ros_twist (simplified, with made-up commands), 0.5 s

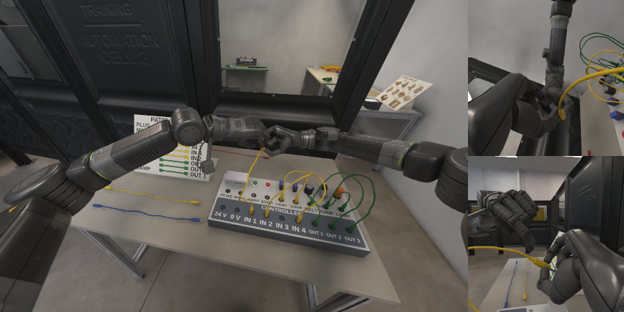R 539 -93 1079, -32 79 -52, 53 61 59, 1, tips 18 34 106, 19 55 108, 7 45 63, -10 43 56, -22 42 51. L 513 -78 1124, 53 -45 -71, 9 87 -49, 12, tips 16 -28 124, 15 -66 125, 6 -43 74, -10 -40 66, -21 -39 60. Base. Head 0 34. Camera 107 -1 1384, 79 0 -61, 0 -100 0

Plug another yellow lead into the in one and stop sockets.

right_twist: {linear: {x: 0.000, y: -0.001, z: 0.000}, angular: {x: 0.00, y: 0.00, z: 0.00}}
right_gripper: {position: 0.000}
right_thumb: {thumb_x: 0.000, thumb_y: 0.000, thumb_z: 0.000}
right_index: {index_x: 0.000, index_y: 0.000, index_z: 0.000}
right_middle: {middle_x: 0.000, middle_y: 0.000, middle_z: 0.000}
right_ring: {ring_x: 0.000, ring_y: 0.000, ring_z: 0.000}
right_little: {little_x: 0.000, little_y: 0.000, little_z: 0.000}
left_twist: {linear: {x: -0.001, y: -0.019, z: -0.035}, angular: {x: 0.04, y: 0.00, z: 0.05}}
left_gripper: {position: 0.006}
left_thumb: {thumb_x: -0.002, thumb_y: -0.003, thumb_z: 0.000}
left_index: {index_x: 0.000, index_y: 0.001, index_z: -0.002}
left_middle: {middle_x: 0.000, middle_y: -0.001, middle_z: 0.001}
left_ring: {ring_x: 0.000, ring_y: 0.000, ring_z: 0.002}
left_little: {little_x: 0.000, little_y: 0.000, little_z: -0.004}
cmd_vel: {linear: {x: 0.000, y: 0.000}, angular: {z: 0.000}}
head: {pan: 0.00, tilt: 0.00}
